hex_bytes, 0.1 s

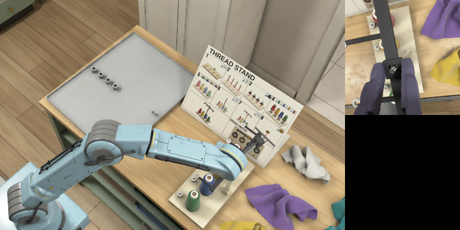R 232 1176 580, 32 85 42, 76 4 -65, 21. Base. Camera 1464, 2 84 54, 100 -2 0

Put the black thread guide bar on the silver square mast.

7FE8038047ED7E87F2FFF800800800
